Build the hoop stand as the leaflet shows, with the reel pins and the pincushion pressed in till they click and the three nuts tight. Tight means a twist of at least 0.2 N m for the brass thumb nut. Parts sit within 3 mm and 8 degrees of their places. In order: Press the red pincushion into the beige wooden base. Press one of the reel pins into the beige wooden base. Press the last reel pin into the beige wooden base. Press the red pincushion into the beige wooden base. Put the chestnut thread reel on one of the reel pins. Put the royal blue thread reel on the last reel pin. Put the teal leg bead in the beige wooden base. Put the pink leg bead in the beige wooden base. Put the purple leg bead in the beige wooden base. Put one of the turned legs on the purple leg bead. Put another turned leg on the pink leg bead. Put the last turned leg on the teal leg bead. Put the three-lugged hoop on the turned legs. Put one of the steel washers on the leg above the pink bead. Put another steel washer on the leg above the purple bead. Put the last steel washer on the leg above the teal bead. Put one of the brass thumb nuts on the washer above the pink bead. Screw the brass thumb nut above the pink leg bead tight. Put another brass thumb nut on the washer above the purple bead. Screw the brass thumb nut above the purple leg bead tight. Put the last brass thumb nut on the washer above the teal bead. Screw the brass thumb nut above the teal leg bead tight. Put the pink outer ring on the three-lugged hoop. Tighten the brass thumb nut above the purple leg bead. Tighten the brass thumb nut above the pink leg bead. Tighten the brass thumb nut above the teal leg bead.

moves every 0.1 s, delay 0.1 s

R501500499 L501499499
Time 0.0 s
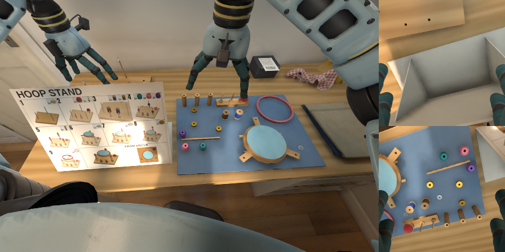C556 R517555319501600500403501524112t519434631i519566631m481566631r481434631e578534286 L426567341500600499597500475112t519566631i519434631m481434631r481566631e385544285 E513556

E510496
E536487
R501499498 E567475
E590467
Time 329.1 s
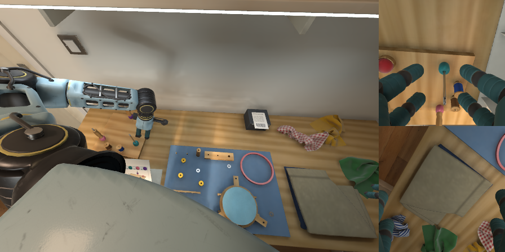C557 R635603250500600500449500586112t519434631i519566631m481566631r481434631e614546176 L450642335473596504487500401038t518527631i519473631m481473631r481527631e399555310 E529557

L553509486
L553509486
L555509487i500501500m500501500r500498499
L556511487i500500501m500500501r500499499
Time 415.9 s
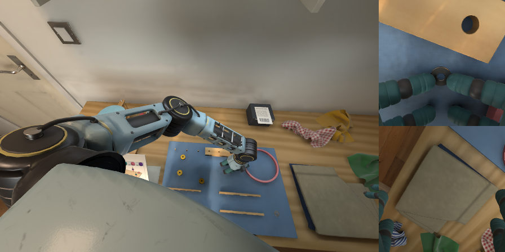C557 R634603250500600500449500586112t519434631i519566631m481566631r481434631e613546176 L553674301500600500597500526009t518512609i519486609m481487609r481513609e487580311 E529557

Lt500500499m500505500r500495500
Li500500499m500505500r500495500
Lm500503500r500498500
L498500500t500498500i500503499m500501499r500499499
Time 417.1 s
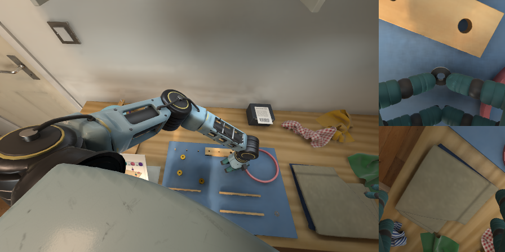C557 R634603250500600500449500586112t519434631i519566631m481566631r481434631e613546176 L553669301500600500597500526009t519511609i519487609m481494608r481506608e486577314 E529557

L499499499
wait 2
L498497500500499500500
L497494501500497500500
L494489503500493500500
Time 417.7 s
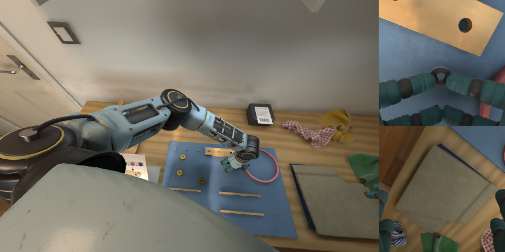C557 R634603250500600500449500586112t519434631i519566631m481566631r481434631e613546176 L553669301500600499596500526009t519511609i519487609m481494608r481506608e486577314 E529557

L491484505500490500500
L487478508500486500500
L483475510500483500500
L477475514500480500500
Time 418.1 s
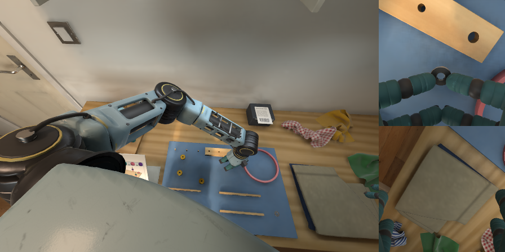C557 R634603250500600500449500586112t519434631i519566631m481566631r481434631e613546176 L550663304500600500592500539009t519511609i519487609m481494608r481506608e482574318 E529557

L471477517499479500500
L466479520499479500500
L462481522499479500500e463485518
L459482523500479501500
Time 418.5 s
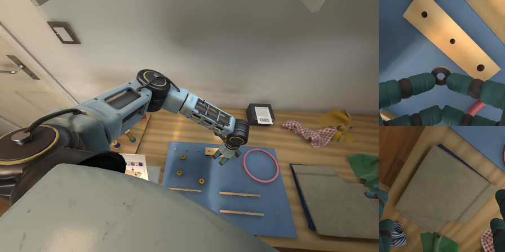C557 R634603250500600500449500586112t519434631i519566631m481566631r481434631e613546175 L540654310501600500579499561008t519511609i519487609m481494608r481506608e472569325 E529557

L458483524500479501500
L458483523499479501500
L458483523499479501500
L456483523499479501500
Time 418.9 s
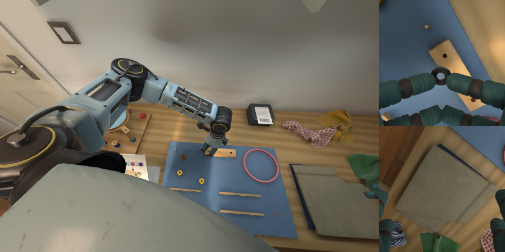C557 R634603250500600500449500586112t519434631i519566631m481566631r481434631e613546175 L525648319501600500560499580008t519511609i519487609m481494608r481506608e457564330 E529557

L455485523500479501500
L455485523500479501500
L456484522500479501500
L456483523500479501500e458485493
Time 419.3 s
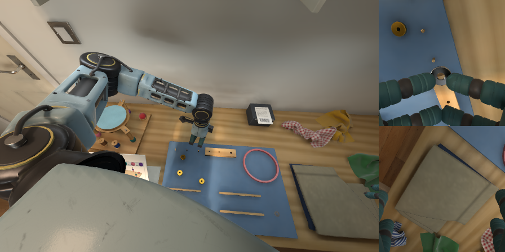C557 R634603250500600500449500586112t519434631i519566631m481566631r481434631e614546175 L510643328501600500537499593008t519511609i519487609m481494608r481506608e440560331 E529557

L456484525500479500500
L456484526500479500500
L456485526499479501500
L456487526499479501500
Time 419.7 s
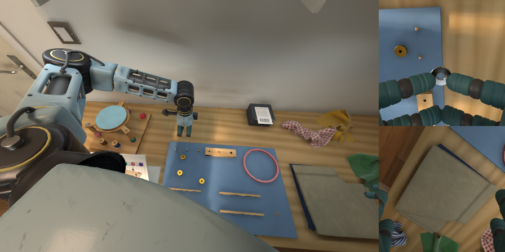C557 R635603250500600500449500586112t519434631i519566631m481566631r481434631e614546175 L494637337501600500512500599008t519511609i519487609m481494608r481506608e424555328 E529557

L455490526500479501500
L454493526500479501500
L454494527500479500500
L455495528500479500500
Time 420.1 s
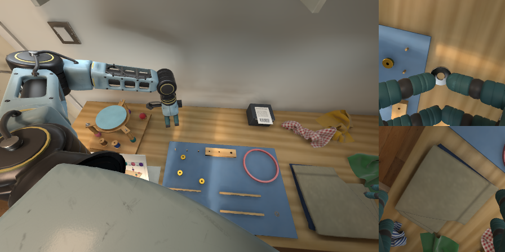C557 R635603250500600500449500586112t519434631i519566631m481566631r481434631e614546175 L478633347501600500485500599008t519511609i519487609m481494608r481506608e412552321 E529557

L455495529500479501500
L455496529500479501500
L454496529501479501500
L453497528501479500500
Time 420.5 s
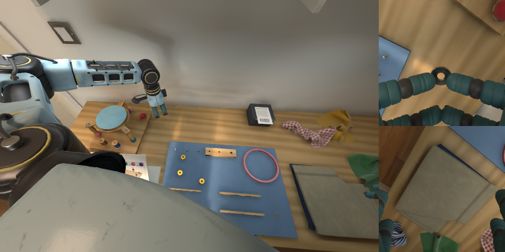C557 R635603250500600500449500586112t519434631i519566631m481566631r481434631e614546175 L462632358501600500460501592008t519511609i519487609m481494608r481506608e404551316 E529557

L453496528501479500500
L454496527500479500500
L454497527500479501500
L455498527500479501500
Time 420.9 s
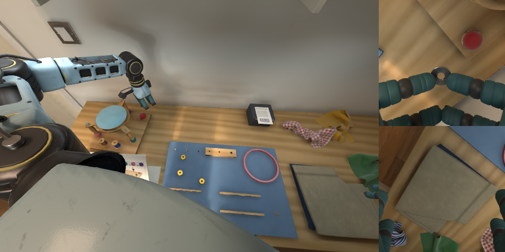C557 R635603250500600500449500586112t519434631i519566631m481566631r481434631e614546175 L446630368501600500437501578008t519511609i519487609m481494608r481506608e400550311 E529557

L455498527501480501500
L455498525501480501500
L455500524501479501500
L457502522501479500500e505499506
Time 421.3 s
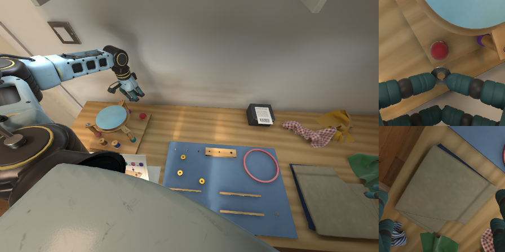C557 R635603250500600500449500586112t519434631i519566631m481566631r481434631e614546175 L429630378501600500419501559008t519511609i519487609m481494608r481506608e399550311 E529557

L459504521501479500500
L463507519501481501500
L467509517501484501500
L475510513501487501500
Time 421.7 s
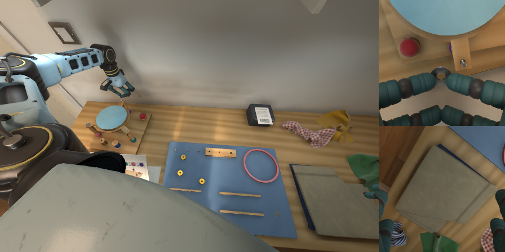C557 R635603250500600500449500586112t519434631i519566631m481566631r481434631e614546175 L415633386501600500407501537008t519511609i519487609m481494608r481506608e402551314 E529557

L482509508501491501500
L489507504501494501500
L494505501
hold
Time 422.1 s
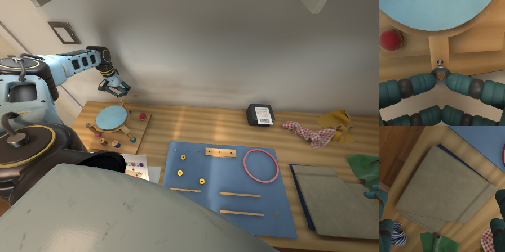C557 R635603250500600500449500586112t519434631i519566631m481566631r481434631e614546175 L408636389500600501404500527008t519511609i519487609m481494608r481506608e405553316 E529557

hold
Lt500497499i500505496
hold
hold
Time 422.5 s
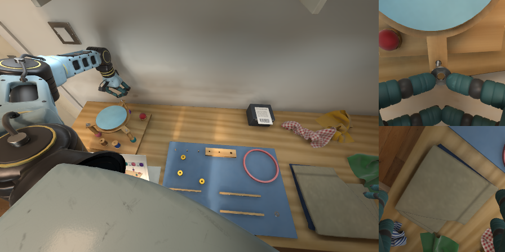C557 R635603250500600500449500586112t519434631i519566631m481566631r481434631e614546175 L408636389500600501403500526008t519511609i519487609m481494608r481506608e406554316 E529557

hold
hold
L501499498
hold
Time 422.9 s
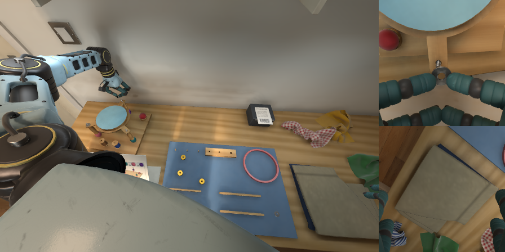C557 R635603250500600500449500586112t519434631i519566631m481566631r481434631e614546175 L408636389500600501403500526008t519512610i519487608m481494608r481506608e406554316 E529557

hold
hold
L501502499
L502505499
L503507498
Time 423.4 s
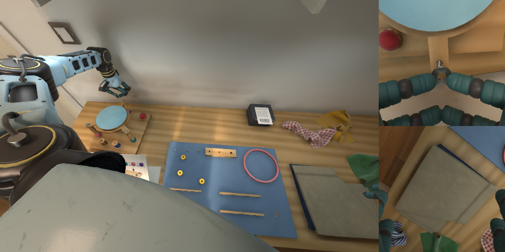C557 R635603250500600500449500586112t519434631i519566631m481566631r481434631e614546175 L408636389500600501403500526008t519512610i519487608m481494608r481506608e406554316 E529557

L502508498
L501508498t500496497i500504498
L501507499
hold
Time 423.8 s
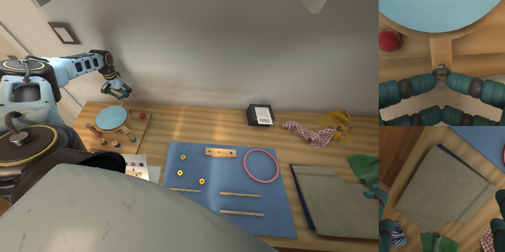C557 R635603250500600500449500586112t519434631i519566631m481566631r481434631e614546175 L409639388500600501403500526008t519512610i519487608m481494608r481506608e406555317 E529557

L500501499
hold
hold
L499501500
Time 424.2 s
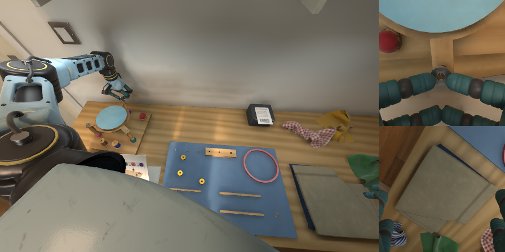C557 R635603250500600500449500586112t519434631i519566631m481566631r481434631e614546175 L409641388500600501403500526008t519511609i519487609m481494608r481506608e407555317 E529557

L499503501
hold
hold
hold
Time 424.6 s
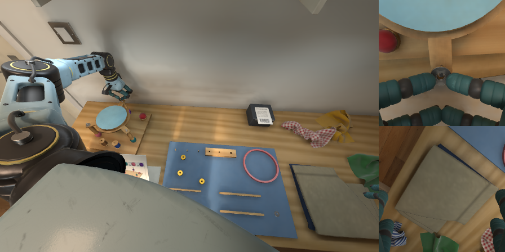C557 R635603250500600500449500586112t519434631i519566631m481566631r481434631e614546175 L409642389500600501403500526008t519511609i519487609m481494608r481506608e408556318 E529557

hold
L499500499
L499501499
L499503500
L500504500
L500506499
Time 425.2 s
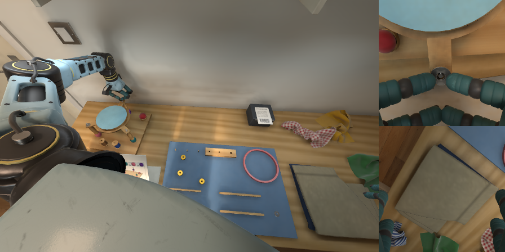C557 R635603250500600500449500586112t519434631i519566631m481566631r481434631e614546175 L409642389500600501404500526008t519511609i519487609m481494608r481506608e408556318 E529557

L500506499
L499507499
L499506498
hold
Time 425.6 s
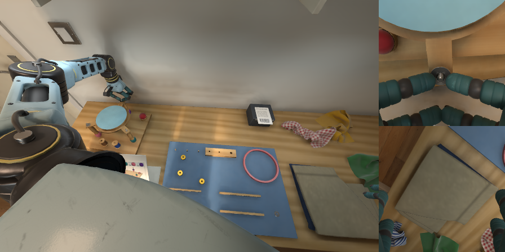C557 R635603250500600500449500586112t519434631i519566631m481566631r481434631e614546175 L409645389500600501403500526008t519511609i519486609m481494608r481506608e409557319 E529557

hold
hold
Lt500498499i500504498
Lt500499500i500501500m500501500r500499500
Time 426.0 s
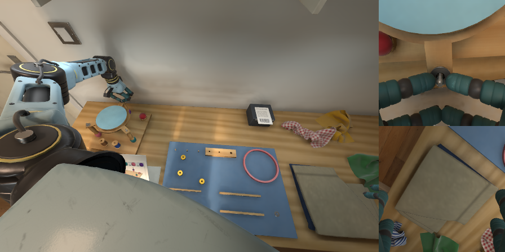C557 R635603250500600500449500586112t519434631i519566631m481566631r481434631e614546175 L409646389500600501403500526008t519511609i519486609m481494608r481506608e409558319 E529557

Lt500501500i500499500m500499500r500501500
Lt500503500i500496500m500497500r500503500
Lt500506500i500494500m500495500r500505500
Lt500509500i500492500m500488501r500513501
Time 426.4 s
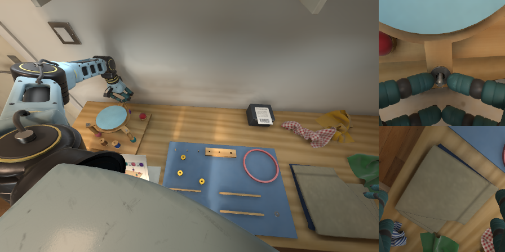C557 R635603250500600500449500586112t519434631i519566631m481566631r481434631e614546175 L409646389500600501403500526012t519513609i519484609m481492608r481508608e409558319 E529557

Li500496500m500489501
Lm500491501
hold
hold
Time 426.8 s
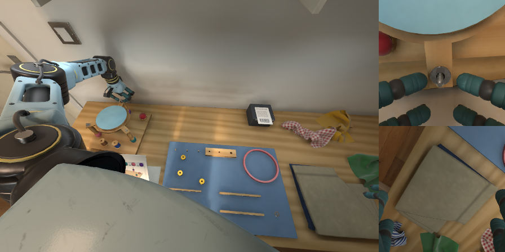C557 R635603250500600500449500586112t519434631i519566631m481566631r481434631e614546175 L409646389500600501403500526025t519521609i519479610m481480609r481520609e409558319 E529557

Lr500501500
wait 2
L500497499
L500495499
L500490499
L500486499
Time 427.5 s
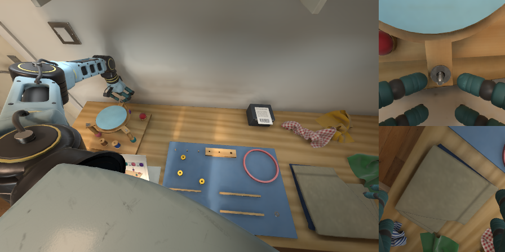C557 R635603250500600500449500586112t519434631i519566631m481566631r481434631e614546175 L409645389500600501403500526025t519521609i519479610m481479609r481521609e409557318 E529557

L502482497
L505481494i500499500
L513481491
L520482487t500501500m500499500r500501500
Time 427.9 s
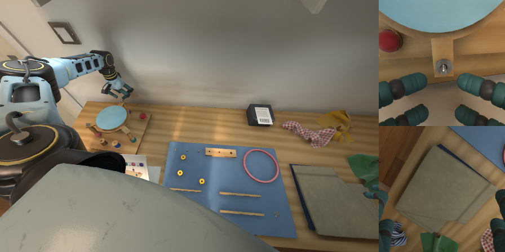C557 R635603250500600500449500586112t519434631i519566631m481566631r481434631e614546175 L410639388500600501403499526026t519521609i519479610m481479609r481521609e406555316 E529557

L529485483
L535489479t500501500i500499500m500499500r500501500
L540491476t500501500m500499500r500501500
L542492473t500501500i500499500m500499500r500501500
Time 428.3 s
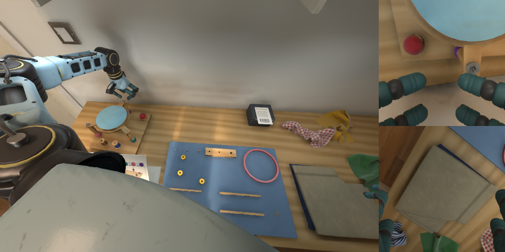C557 R635603250500600500449500586112t519434631i519566631m481566631r481434631e614546175 L421634382499600502403499526028t519522609i519478610m481478609r481522609e401552313 E529557

L544494472499500499500r500501500
L545495473t500501500i500499500m500499500r500501500
L546498472
L548500471e504499506
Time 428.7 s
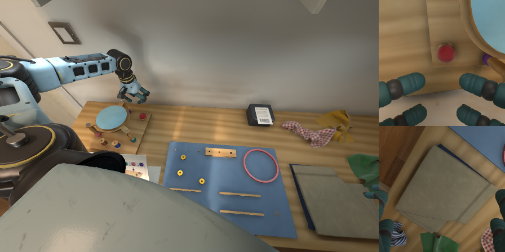C557 R635603250500600500449500586112t519434631i519566631m481566631r481434631e614546176 L436631373500600502403499526030t519523609i519477610m481477609r481523609e399550310 E529557

L549503471e508499509
L549504473
L548506473
L547506474
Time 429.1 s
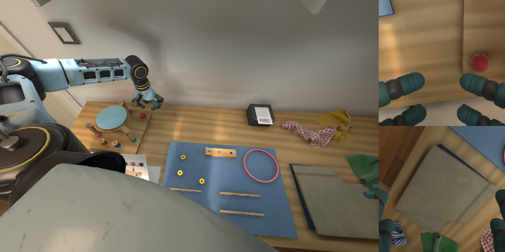C557 R635603250500600500449500586112t519434631i519566631m481566631r481434631e614546176 L454633363500600501403499526030t519523609i519477610m481477609r481523609e401550313 E529557

L547506474
L546506474e522503518
L544507473
L542507473
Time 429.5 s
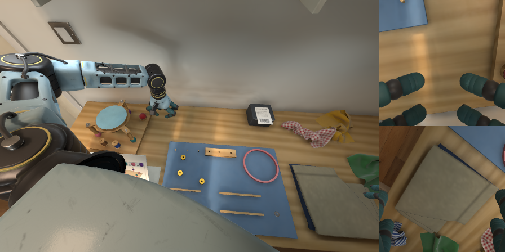C557 R635603250500600500449500586112t519434631i519566631m481566631r481434631e614546175 L471635353500600501403499526030t519523609i519477610m481477609r481523609e407552318 E529557

L542508472
L544508473
L546508474
L547508475e539508517
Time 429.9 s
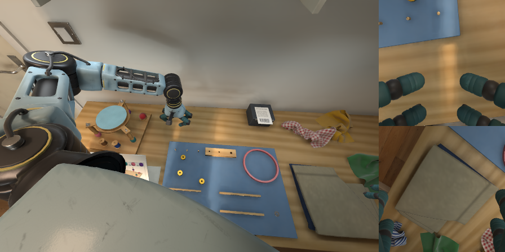C557 R635603250500600500449500586112t519434631i519566631m481566631r481434631e614546175 L487638344500600501403499526030t519523609i519477610m481477609r481523609e417554324 E529557

L548509475
L548509476
L547508475
L546506474
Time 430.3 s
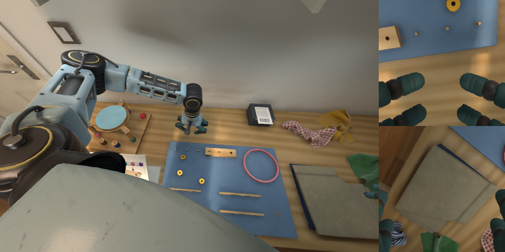C557 R635603250500600500449500586112t519434631i519566631m481566631r481434631e614546175 L504641335499600501403499526030t519523609i519477610m481477609r481523609e431557330 E529557

L545507474
L543510474e545511501
L542513474500499499500e545511498
L540516473
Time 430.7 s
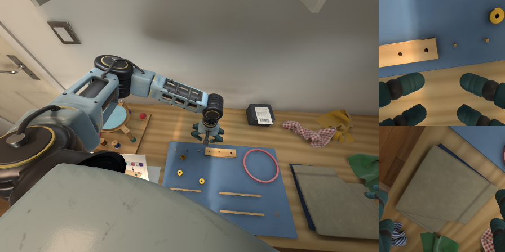C557 R634603250500600500449500586112t519434631i519566631m481566631r481434631e614546175 L521644326499600501403499526030t519523609i519477610m481477609r481523609e448562331 E529557

L539518472500498499500
L538520471
L537520471500498499500
L537519471500498499500
